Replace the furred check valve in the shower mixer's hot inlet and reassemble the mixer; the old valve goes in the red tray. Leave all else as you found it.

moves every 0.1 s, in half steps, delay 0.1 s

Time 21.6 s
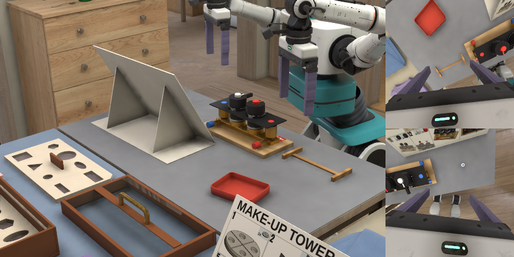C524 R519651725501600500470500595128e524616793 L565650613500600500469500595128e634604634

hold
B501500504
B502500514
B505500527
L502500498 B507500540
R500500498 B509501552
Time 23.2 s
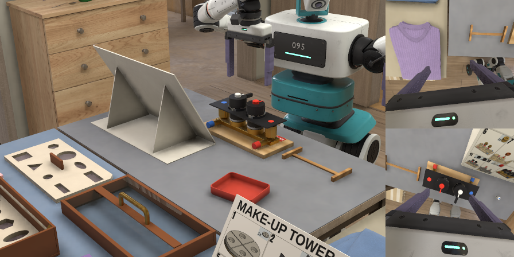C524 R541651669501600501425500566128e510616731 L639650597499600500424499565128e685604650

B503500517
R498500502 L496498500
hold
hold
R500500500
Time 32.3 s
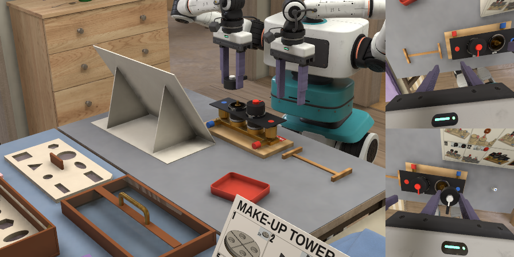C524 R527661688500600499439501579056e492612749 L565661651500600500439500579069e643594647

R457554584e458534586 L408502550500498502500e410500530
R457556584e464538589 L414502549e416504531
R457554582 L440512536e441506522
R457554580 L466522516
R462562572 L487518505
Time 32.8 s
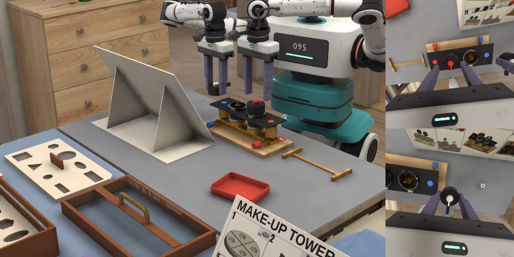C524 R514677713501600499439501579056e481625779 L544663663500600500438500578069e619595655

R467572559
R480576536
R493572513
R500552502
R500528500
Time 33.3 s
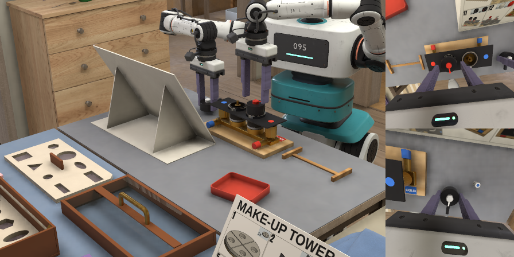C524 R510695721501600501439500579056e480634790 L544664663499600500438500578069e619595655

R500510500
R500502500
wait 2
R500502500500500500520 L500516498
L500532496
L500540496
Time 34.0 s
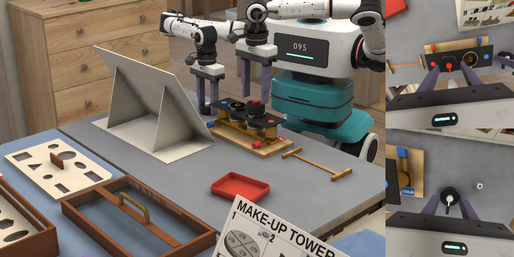C524 R510697721500600500439500579056e479635790 L544666663499600500438500578069e619596654

L500536498500500500480
L500524498
L500512500
hold
hold
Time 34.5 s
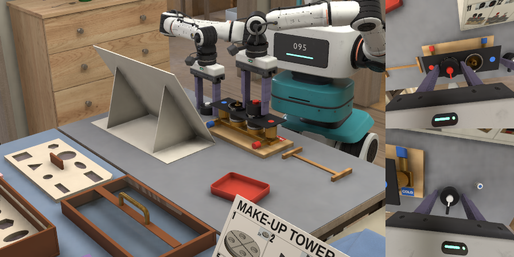C524 R510697721500600500439500579076e479635790 L544673663499600500438499578061e618598653

hold
hold
hold
R500486500 L500488500500500500504
R500468498 L500474498e503488510
R505442494e503472490 L500450496e504482515
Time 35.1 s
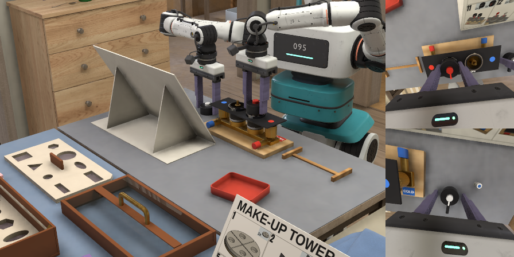C524 R510693721500600500439500579076e479634790 L544671662499600500438499578056e619597653

R507422487e504462480 L497444488e499486512
R515414473e506456460 L484472458e486506500
R522418460500500498494e508454445 L472514428e473530489
R530430443 L467542412e466544482
R536446429 L468550410e464550484
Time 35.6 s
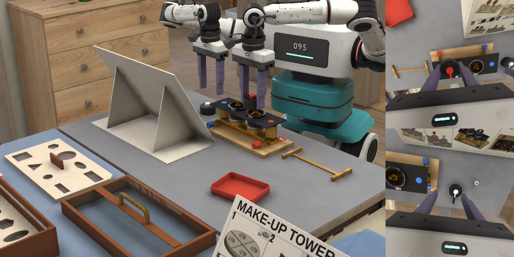C524 R514674714501600500439501579076e481625782 L540666651500600501438499578056e616599654

R543460420500500500504 L469554412e463554486
R546472414 L471558414e459554491
R546486412 L472568425
R544498412 L475580439
R541512418 L484584462
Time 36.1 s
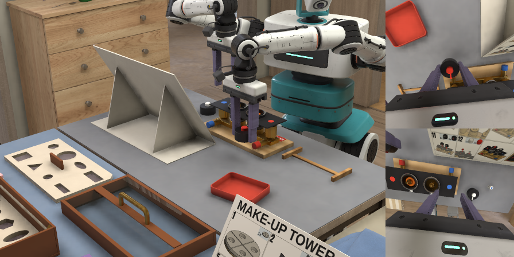C524 R525665691501600501439500579070e488615757 L532683629500600501438499578056e605614651

R538522430 L494576485
R525528456 L500552498
R510528481 L500528500
R501518494 L500510500
L500504500
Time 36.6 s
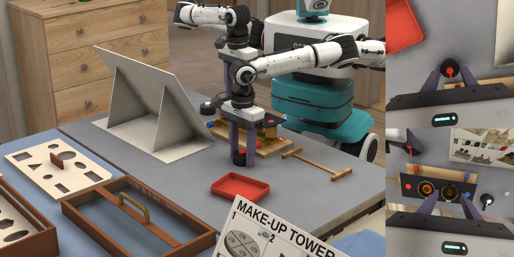C524 R532671678501600500439500579070e494617742 L530697626499600500438500578056e602624648

hold
hold
R500510500 L500504500500500500520
R500518500
R498520500e498502502
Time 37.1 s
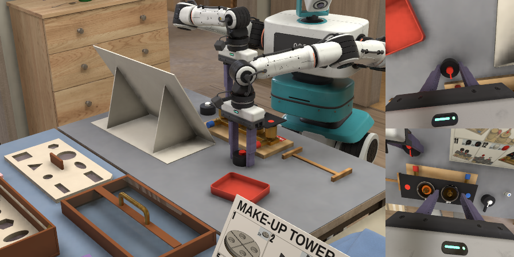C524 R532673678501600500439501579070e494617742 L530697626499600500438500578056e602624648

R498518500500500500460
R500514502500500500460
R500508500500500500460
hold
R500502500500500500460
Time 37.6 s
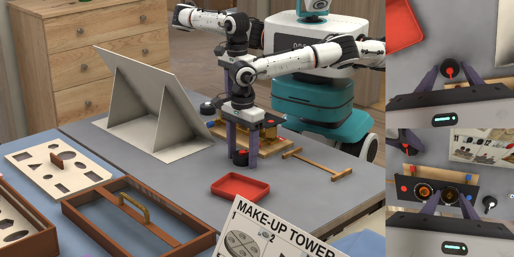C524 R532676678501600500439501579059e493618743 L530698626499600500438500578076e602624648

R500502500500500500490
R500502500500500500490
R500502500500500500490
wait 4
R500486500 L500482502
R500468502 L502462504e499478508
R493440509500498500500 L506434517e507460511
R482428520500496502500 L509416531500500500494e515448514
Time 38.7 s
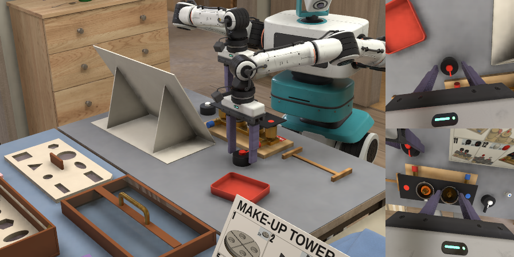C524 R531669679501600500438501579059e494616744 L531690628499600500438500578076e603619649

R455456541500492500500 L516414554
R431496559502488500500 L524428573
R423520564502486500500 L531448588500500498504
R425526562502486500500e461526576 L536464596502500498500e539448510
R423530560502486500500e467528577 L539474599e539450512
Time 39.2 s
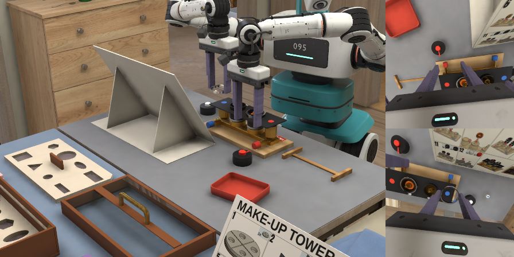C524 R517666692501600500431501572059e487618757 L537673645499600499438500578070e611606651

R421530560500486502500e473532578 L538482595e535460512
R423530562500486502500e479534578 L527498565e521478506
R423528564502486500500e486530577 L514512534
R421526564502486500500 L506514515
R418526566502486502500
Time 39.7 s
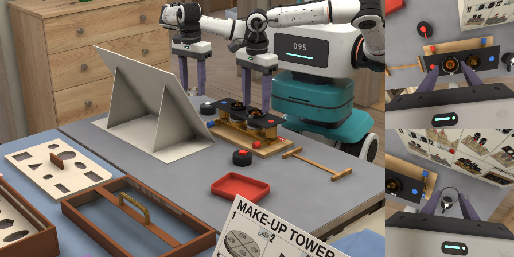C524 R493675711501600500421501561059e480628783 L544672663499600500438500578070e619597653

R421526564500486502500
R421528562500486500500
R421530562502486500500
R423530564502486502500
R427532560500488502500
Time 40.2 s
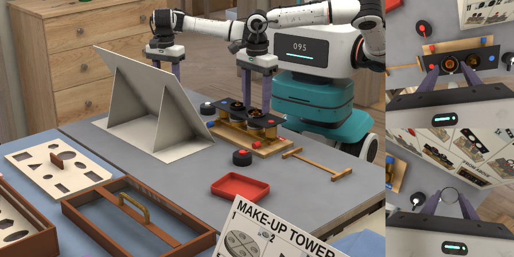C524 R473682727501600500414501551059e481635798 L544672663500600500438499578070e619597653

R436538555500488502500
R458554536
R480562514502496502500
R494548503
R500528502
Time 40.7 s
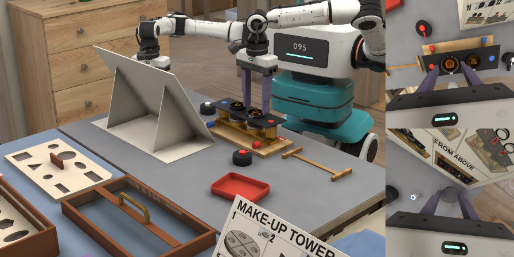C524 R461696737500600501410500544059e483642808 L544672663500600500438499578070e619597653

hold
hold
hold
R502502500500500500518 L498508500
L498516498
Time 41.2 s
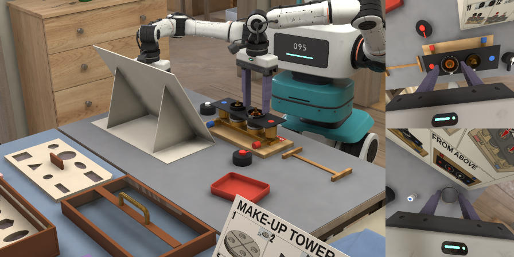C524 R462698738500600501410500544059e484642809 L544672663500600500438499578070e619598653

L498520498
L500518498500500500460
R500502500 L500514500500500500460
L500508500500500500460
L500504500500500500460
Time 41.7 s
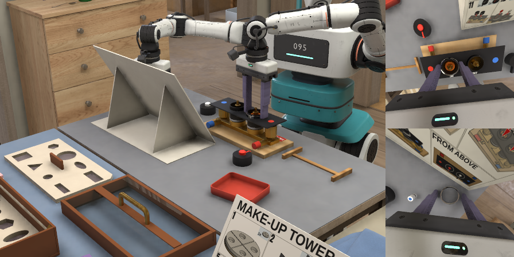C524 R462698738500600501410500544077e484642809 L544676662500600500438499578059e618599652

L500504500500500500490
L500504500500500500490
L500504500500500500490
hold
R500502498500500500500
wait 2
L500486498
L502466496
L503434490e511478513
L508416479e514474516
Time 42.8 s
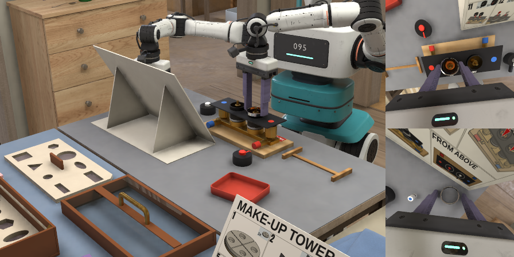C524 R462698738501600501410500544077e484642809 L544671662500600500438499578059e620597653

L519442452e520490498
Re500492502 L528484425e529508477
L534518409e532520465
L537536405e532526463
L537540403e530530465
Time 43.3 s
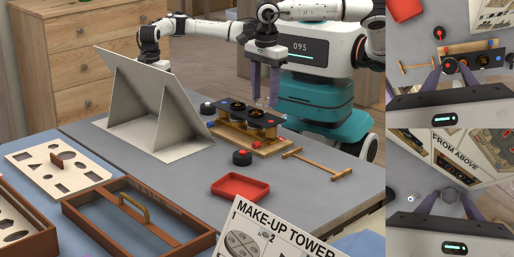C524 R462698738500600501410500544077e484641809 L550663647499600501438499578059e625597649

L535540403e526530469
L535540405e521530472
L534540407e519532474
L534540409e515532475
L534540409e510532479
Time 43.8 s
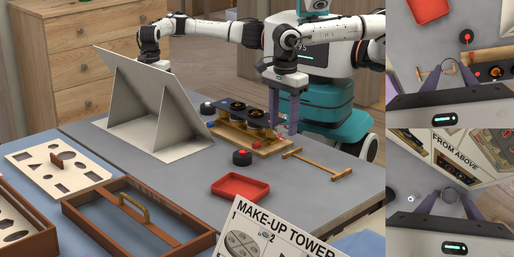C524 R462698738501600501410500544077e484641809 L561675618500600501438499578059e633608639

L532542407e504536480
L533544405e496540481
L535542403e492542485
L536542407e485542486
L526550428
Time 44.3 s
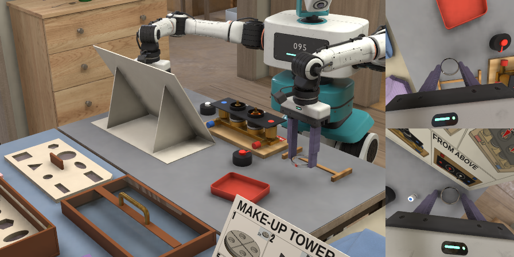C524 R462698738501600501410500544077e484641809 L570686592500600501438499578059e631620635

L513556453
L507546477
L503528492
L500512500
hold
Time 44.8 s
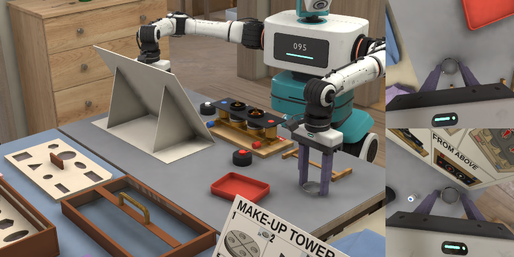C524 R462698738501600501410500544077e484641809 L573697583500600501438499578059e630626633

hold
L498502502500500500518
hold
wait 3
L500500500
hold
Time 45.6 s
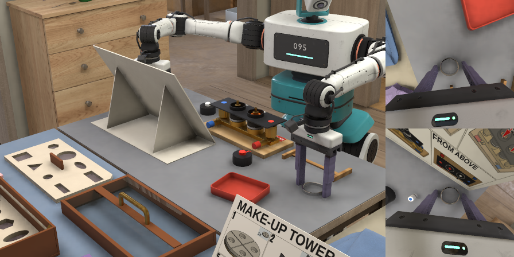C524 R462698738501600501410500544077e484641809 L573698583500600500438500578077e630626633

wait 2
L500484500
L498466504500502500500
L490442521500510500500
L482430538500520500523
L478442554500528500500e507456513
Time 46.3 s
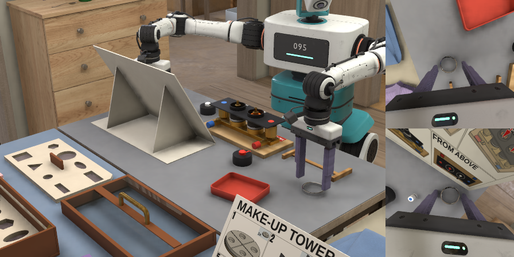C524 R462698738501600501410500544077e484641809 L572688586499600500442500582077e631620634

L475466564500534498500
L472478569500536498500
L472482571502536500500
L472480569502536500500
L470480569502536500500e497478512
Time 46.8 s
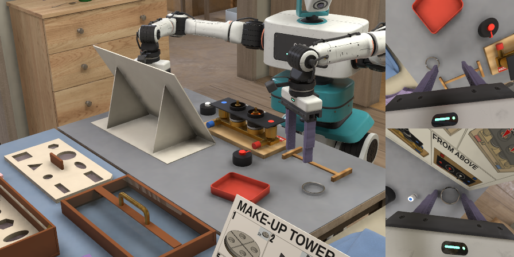C524 R462698738501600501410500544077e484641809 L565680604500600500471500596083e633613637

L470480571502536500500
L470480571500536500500
L470480569500536500500
L470482569502536500500
L471482567502534500500e480486514
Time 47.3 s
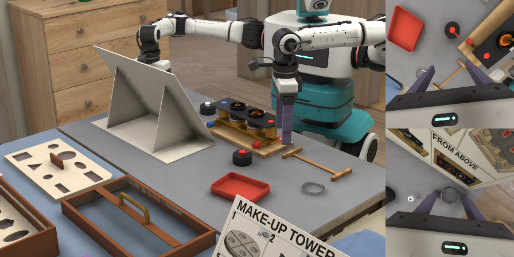C524 R462698738501600501410500544077e484641809 L557674624500600500506500600100e630608640

L471480567502534500500e478482518
L470480569500536500500
L470482569500536500500
L472482567502536500500
L474480568502536500500
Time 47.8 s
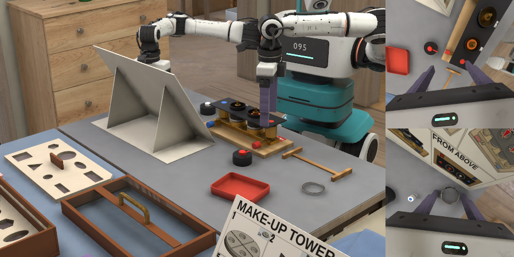C524 R462698738501600501410500544077e484641809 L550669641500600500536500593100e625605644

L472480567500536500500e471486523
L470480569500536500500e467486527
L470482569500536500500e465490526
L471490567502534500500e465496524
L475518560502530500500
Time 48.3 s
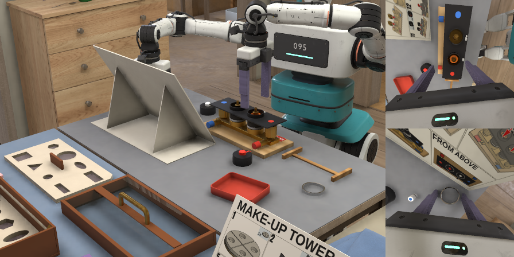C524 R462698738501600501410500544077e484641809 L541663662500600500568500573100e615602652

L481548546500524500500
L489552527500514500500
L495540511
L500522502
hold
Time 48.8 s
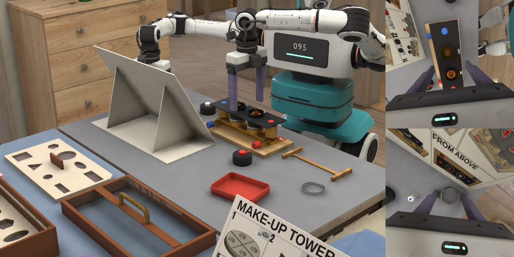C524 R462698738500600501410500544077e484641809 L538674671501600500578499562100e610606651

hold
hold
L498510498
L496520498
L498524500
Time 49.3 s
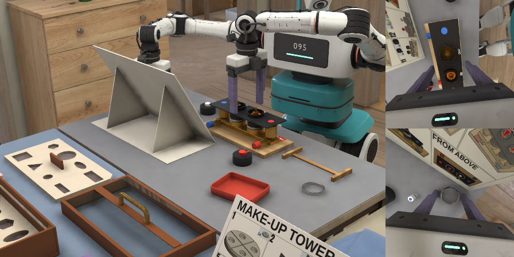C524 R462698738501600501410500544077e484641809 L538675671500600500578499562100e610607651

L500522500500500500460e500502500
L500516500500500500460
L498508500500500500460
hold
L500500498500500500460
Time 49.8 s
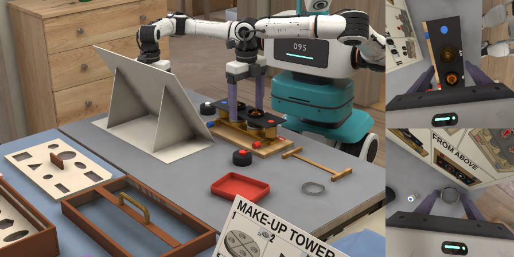C524 R462698738501600501410500544077e484641809 L538679671501600500578499562085e610608651

L500500498500500500490
L500500500500500500490
L498500500500500500490
hold
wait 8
R500486500 L500482500
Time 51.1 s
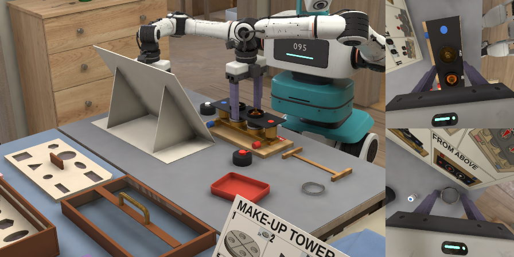C524 R462698738500600501410500544077e484641809 L538679671501600501578499562083e610608651

R502466496500502500500 L500462500
R515440488500508500500 L504432496
R533424475500514500470 L515416488e519468510
R553432458500522500500 L537434460e543472493
R567450441500530500500 L558468432e562490469
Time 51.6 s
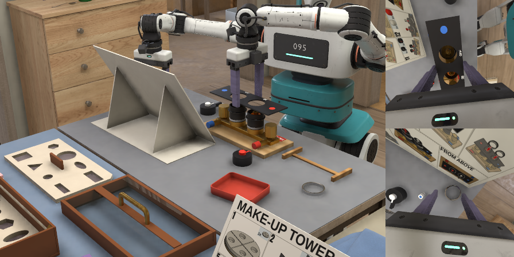C524 R465686735500600500413500549077e483638805 L539666669501600500578499562083e612604652

R572470427502534500500 L567498421500500500500e571506457
R575480424500536498500 L567514423e571514459
R576486428498536498500 L567524421e571520461
R576486432498536498500 L569528419e570524465
R576484430500538500500 L571530419e570526469
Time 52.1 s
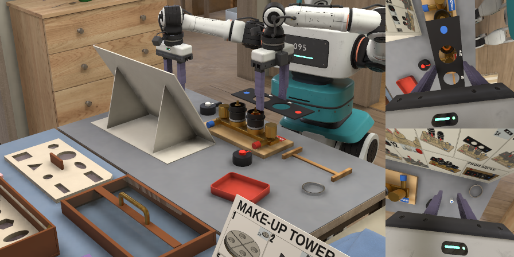C524 R487677714500600501435500576047e480629784 L558666647500600500578500562083e635606640

R576482428500538500500 L571528421e567526475
R578482430498536498500 L571528423e567526479
R578484430498536498500 L571528423e564526485
R578486428498538500500 L571528421e560530486
R579486426498538500500 L567534421e551530490
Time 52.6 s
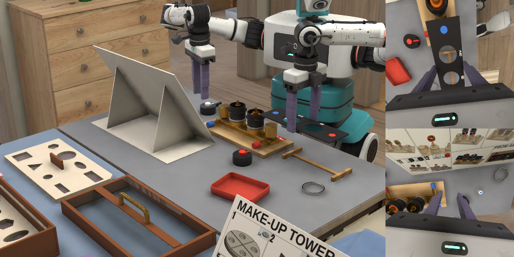C524 R506673696501600501462500593047e483623766 L575674627500600500578500562083e650612635

R578486428498536500500 L549556437e539530490
R576486428500536500500 L530576461e527532491
R574486428500536498500 L516568482498502500500
R574486430498536498500e558476428 L505546494500502500500
R574484430496536500500e566474431 L500522500
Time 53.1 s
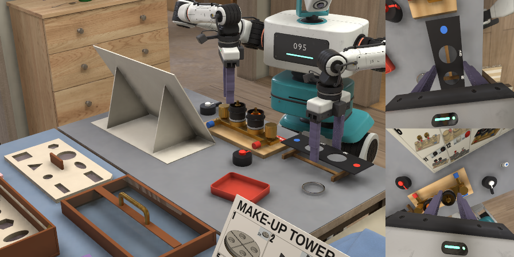C524 R527669676501600501497499600047e495615742 L587689613500600500579500562083e660621632

R574484430498536500500
R574490430498536500500
R574496432498536500500
R565524441498530500500
R551552455498524500500
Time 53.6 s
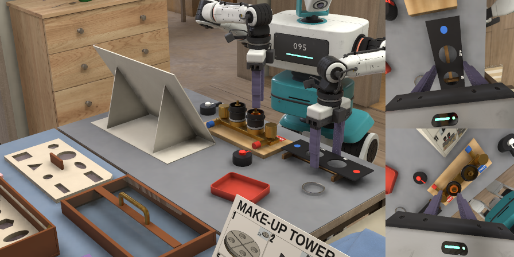C524 R549666655501600501534499594047e519613720 L587692613500600500579499561083e660622632

R529556475498514500500
R509542491e501510494
R500522498e496502502
hold
hold
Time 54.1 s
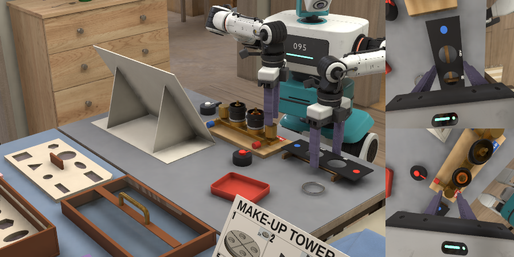C524 R554677650501600500542500591047e521616717 L587692613500600501579499561083e660622632

hold
R500510500 L496504496
R500520500 L495510493
R498524500 L497514494
R498522500500500500482 L498514496
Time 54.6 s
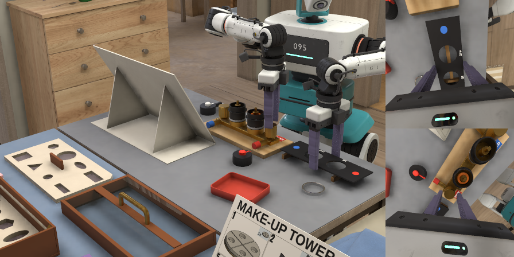C524 R554680650501600500542500591047e520617717 L586694611500600501579499561083e659623631

R500516500 L500512498
L500508500500500500519
hold
R500500500
hold
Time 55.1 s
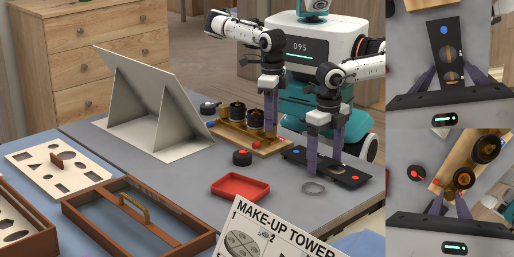C524 R554682650501600500542500591035e520618717 L586696611500600501579499562102e659624631

hold
hold
R500500500500456500500 L502484500
R500500500500410500500 L502462498
R500502500500392500504e496510500 L503434492500504500500
R500502500500390500500 L503418488500508500460
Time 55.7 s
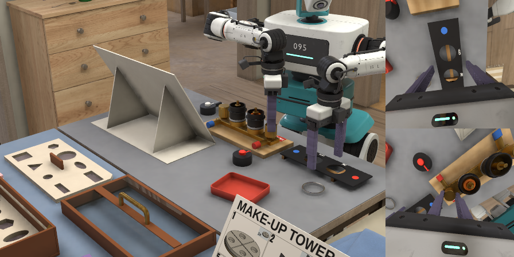C524 R555682650501600500490500600035e519620716 L587688611500600501580499561102e659621632

R500502500500390500500 L503430488500510500460
R500502500500390500500 L505456490500508500460e497478508
R500502498500390500500 L503478494500506500460e497484506
R498502498500392500500 L502492496498502498461e498496502
R500502498500392500500
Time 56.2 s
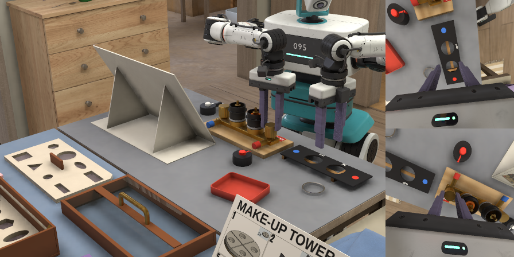C524 R555682650501600501414500551035e518623715 L588676609500600500583500555048e658617633

R500502498500392500500e498506500 L500502500500500500500
R500502498500392500500
R500502498500392500500
R502502498500392500500e498508502
R502502498498390500500
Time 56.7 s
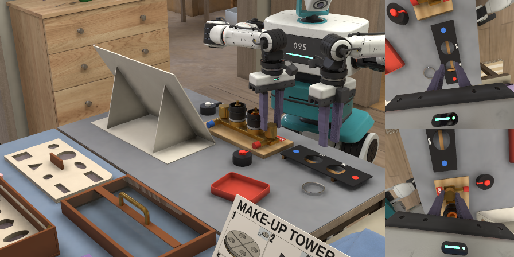C524 R554682650500600501412500452035e518626715 L588677609500600500583500555034e658617633

R502502498500390500500
R502502500500392500500e498506500
R502502500500392498500
R502502500500390498500
R502502500500390500500
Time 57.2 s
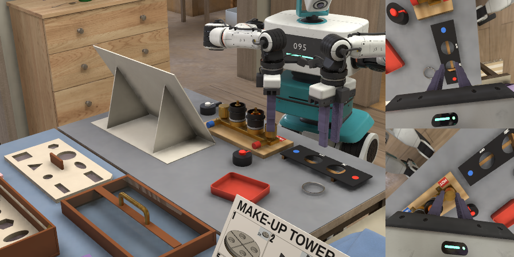C524 R554682650499600500507500400035e518629714 L588677609500600500583500556034e658617633

R502502500500392500500e498504502
R502502500500392500500
R502502502500392500500
R502502502500392500500e498504500
R502502502502390500500
